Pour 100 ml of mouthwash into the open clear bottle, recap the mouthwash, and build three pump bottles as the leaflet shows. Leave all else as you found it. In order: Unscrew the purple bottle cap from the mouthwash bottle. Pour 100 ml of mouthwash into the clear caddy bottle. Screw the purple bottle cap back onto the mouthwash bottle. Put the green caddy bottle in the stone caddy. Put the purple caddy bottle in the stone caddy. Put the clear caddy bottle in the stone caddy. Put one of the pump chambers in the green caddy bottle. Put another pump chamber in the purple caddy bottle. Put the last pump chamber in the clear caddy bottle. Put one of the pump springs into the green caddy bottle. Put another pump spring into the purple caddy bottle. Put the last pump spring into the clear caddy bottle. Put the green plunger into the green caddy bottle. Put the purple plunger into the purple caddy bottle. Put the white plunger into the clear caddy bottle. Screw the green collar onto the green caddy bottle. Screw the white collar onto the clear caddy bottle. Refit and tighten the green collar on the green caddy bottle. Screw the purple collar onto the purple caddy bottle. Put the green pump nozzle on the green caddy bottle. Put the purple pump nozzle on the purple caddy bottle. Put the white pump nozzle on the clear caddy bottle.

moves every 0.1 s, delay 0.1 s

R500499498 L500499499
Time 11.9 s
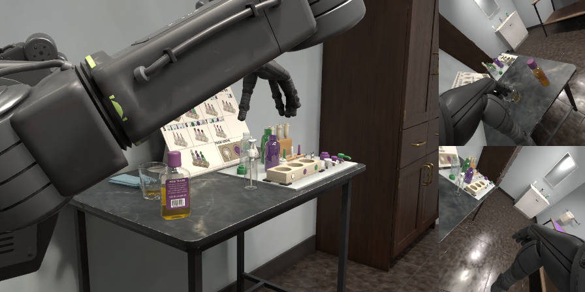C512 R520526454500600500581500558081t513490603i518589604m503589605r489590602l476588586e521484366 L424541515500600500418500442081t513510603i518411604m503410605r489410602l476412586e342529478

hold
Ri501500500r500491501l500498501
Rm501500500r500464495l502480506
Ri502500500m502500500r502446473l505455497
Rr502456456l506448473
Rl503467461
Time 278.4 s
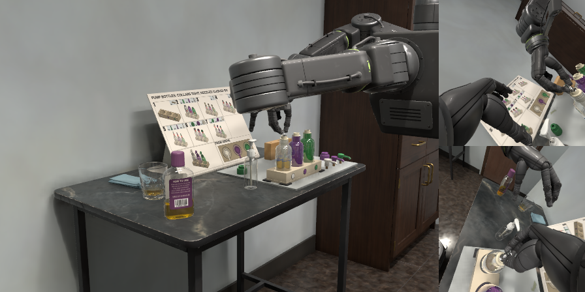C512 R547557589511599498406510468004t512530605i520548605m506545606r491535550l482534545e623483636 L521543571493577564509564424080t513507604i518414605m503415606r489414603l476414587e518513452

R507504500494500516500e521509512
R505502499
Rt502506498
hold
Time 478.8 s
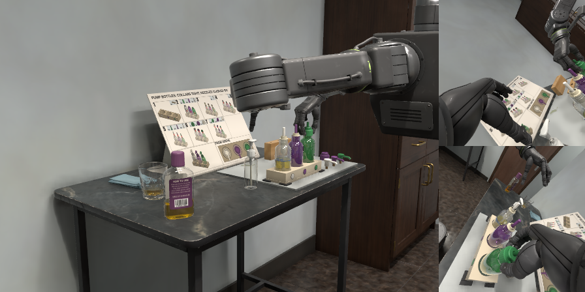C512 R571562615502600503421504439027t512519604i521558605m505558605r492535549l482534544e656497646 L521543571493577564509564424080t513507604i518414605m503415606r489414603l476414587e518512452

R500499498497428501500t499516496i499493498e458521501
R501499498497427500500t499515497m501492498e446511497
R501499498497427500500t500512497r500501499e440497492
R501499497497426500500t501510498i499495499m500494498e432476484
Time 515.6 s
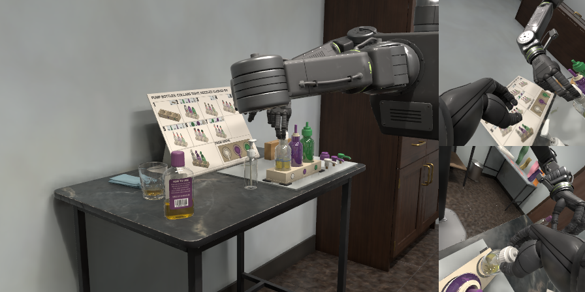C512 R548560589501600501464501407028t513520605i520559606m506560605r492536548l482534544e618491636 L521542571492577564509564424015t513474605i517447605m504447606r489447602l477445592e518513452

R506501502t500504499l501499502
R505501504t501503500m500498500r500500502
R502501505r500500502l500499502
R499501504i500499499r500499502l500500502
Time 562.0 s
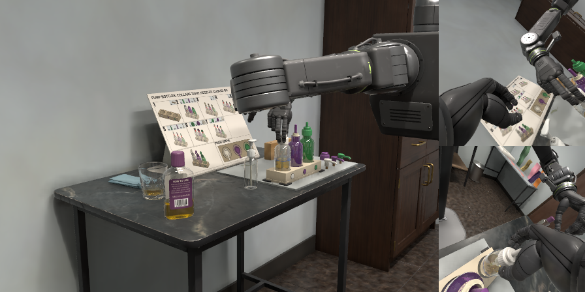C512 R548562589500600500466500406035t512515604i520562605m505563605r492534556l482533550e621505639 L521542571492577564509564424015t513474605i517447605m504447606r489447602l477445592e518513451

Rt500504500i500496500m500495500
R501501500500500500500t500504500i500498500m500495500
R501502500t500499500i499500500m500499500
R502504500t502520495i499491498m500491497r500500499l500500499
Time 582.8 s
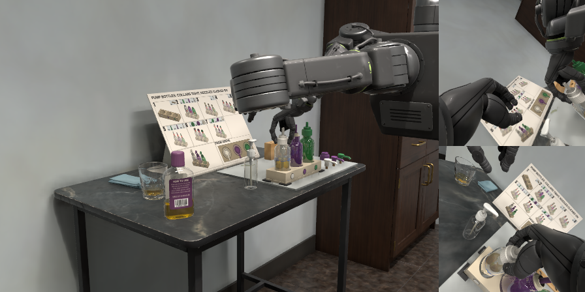C512 R547565589500600500418499558025t508521604i521558605m506560605r492536547l481535543e610490630 L521542571492577564509564424015t513474605i517447605m504447606r489447602l477445592e518513452

Rt505529489i497486496m499486495
Rt505530489i497485496
hold
hold
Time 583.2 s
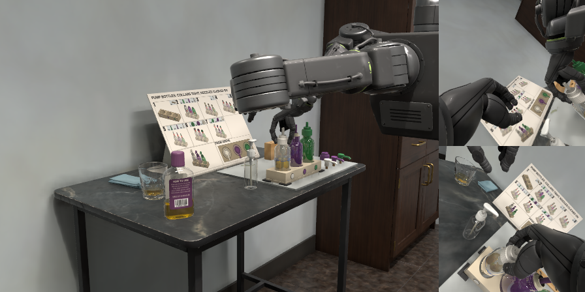C512 R547565589500600500418499558025t508521604i521558605m505560605r492536547l481535543e610490630 L521542570492577564509564424015t513474605i517447605m504447606r489447602l477445592e518512452

Rt505528490i498486496
Rt504525491i498487496m501488496
Rt504523492i498488496m501489496
Rt504521493i497489497m501490497
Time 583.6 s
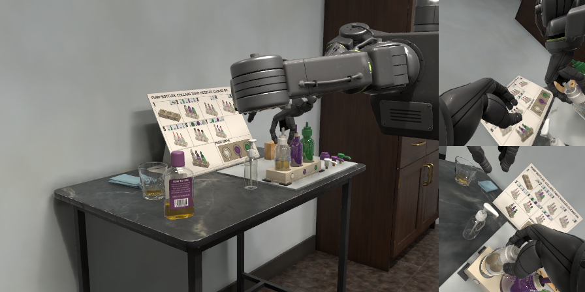C512 R548565589500600500418499558025t508521604i521558605m505560605r492536547l481535543e610490630 L521542571492577564509564424015t513474605i517447605m504447606r489447602l477445592e518513452

Rt504520494i497490497
hold
Rt504523493i498489497
Rt504525492i498488497m500489496
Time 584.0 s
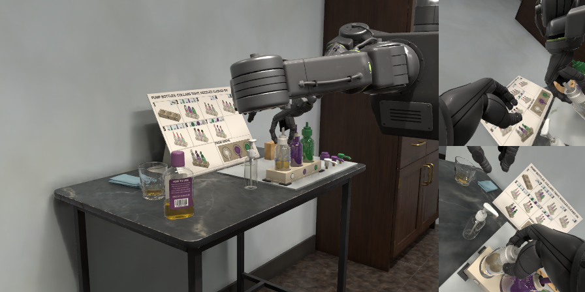C512 R547565589500600500418499558025t508521604i520558605m506560605r492536547l481535543e610490630 L521542571492577564509564424015t513474605i517447605m504447606r489447602l477445592e518512452

Rt504526491i498487496m499488496
hold
hold
Rt505526491
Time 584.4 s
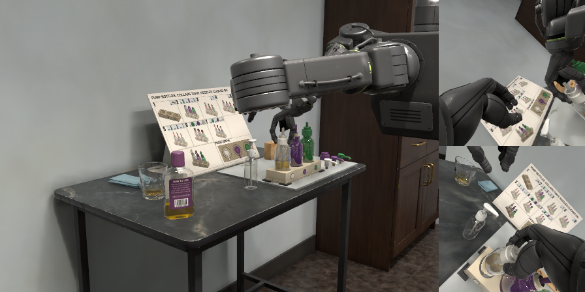C512 R547565589500600500418499558025t508521604i521558605m505560605r492536547l481535543e610490630 L521542571492577564509564424015t513474605i517447605m504447606r489447602l477445592e518512452

Rt505527490i497487496m500487495
hold
hold
Rt505528490i498486496
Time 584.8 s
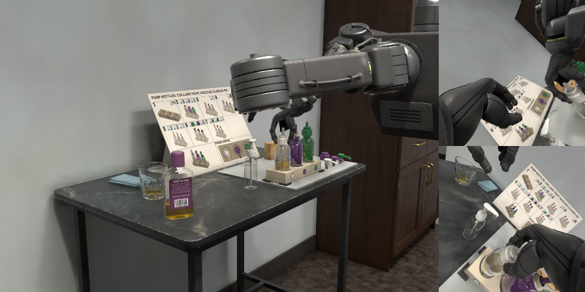C512 R547565589500600500418499558025t507521604i520558605m505560605r492536547l481535543e610490630 L521542571492577564509564424015t513474605i517447605m504447606r489447602l477445592e518512452

Rm501486495
hold
Rt505527490m500487495
Rt505525492i497488497m499488496
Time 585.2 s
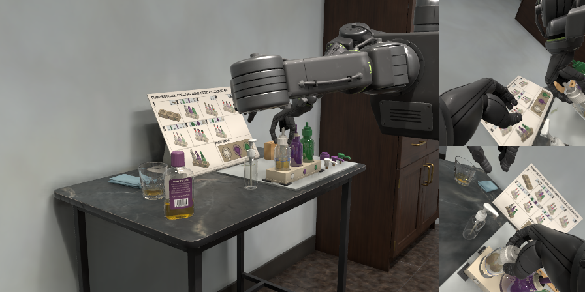C512 R548565589500600500418499558025t508521604i521558605m506559605r492536547l481535543e610490630 L521542571492577564509564424015t513474605i517447605m504447606r489447602l477445592e518512452

Rt505524492m499489496
hold
Rt504523493i498488497
Rt504522493m501489497
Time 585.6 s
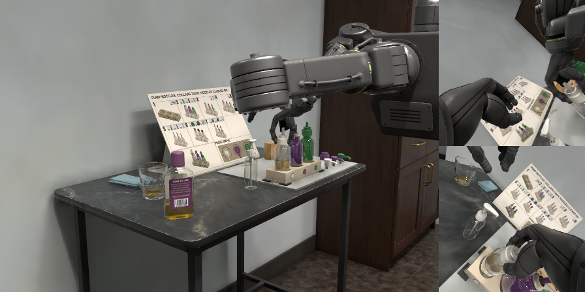C512 R547565589500600500418499558025t508521604i521558605m505560605r492536547l481535543e610490630 L521542571492577564509564424015t513474605i517447605m504447606r489447602l477445592e518512452

Ri498489497
Rm500490497
hold
hold
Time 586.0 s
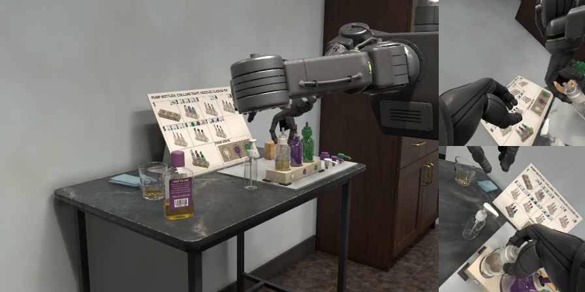C512 R548565589500600500418499558025t508521604i521558605m505560605r492536547l481535543e610490630 L521542571492577564509564424015t513474605i517447605m504447606r489447602l477445592e518512452

hold
hold
hold
hold
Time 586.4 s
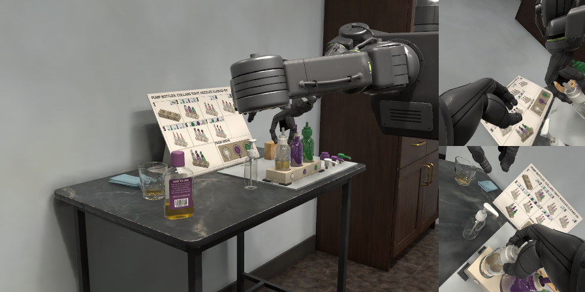C512 R547565589500600500418499558025t508521604i521558605m505560605r492536547l481535543e610490630 L521542571492577564509564424015t513474605i517447605m504447606r489447602l477445592e518512452

hold
hold
hold
hold
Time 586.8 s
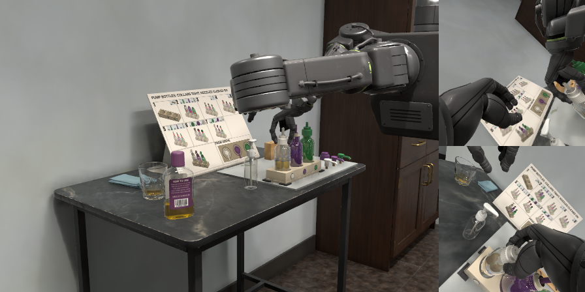C512 R547565589500600500418499558025t508521604i521558605m505560605r492536547l481535543e610490630 L521542571492577564509564424015t513474605i517447605m504447606r489447602l477445592e518512452

hold
hold
hold
hold
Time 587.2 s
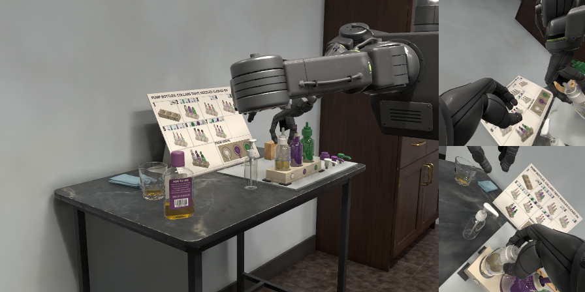C512 R547565589500600500418499558025t508521604i521558605m505560605r492536547l481535543e610490630 L521542571492577564509564424015t513474605i517447605m504447606r489447602l477445592e518512452

hold
hold
hold
hold
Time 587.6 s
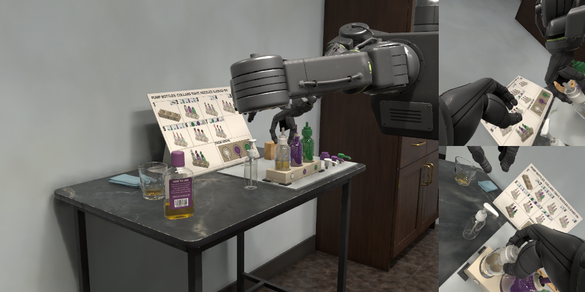C512 R547565589500600500418499558025t508521604i521558605m505560605r492536547l481535543e610490630 L521542571492577564509564424015t513474605i517447605m504447606r489447602l477445592e518512452

hold
hold
hold
hold
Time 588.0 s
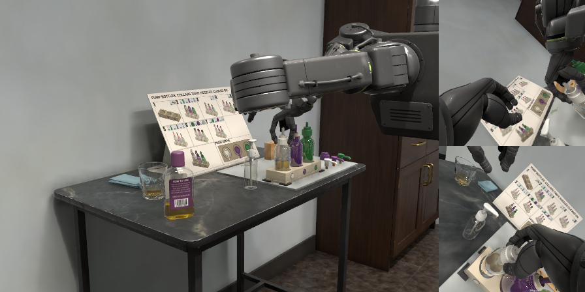C512 R547565589500600500418499558025t508521604i521558605m505560605r492536547l481535543e610490630 L521542571492577564509564424015t513474605i517447605m504447606r489447602l477445592e518512452

hold
hold
hold
Rt504518495i498490497m500491497
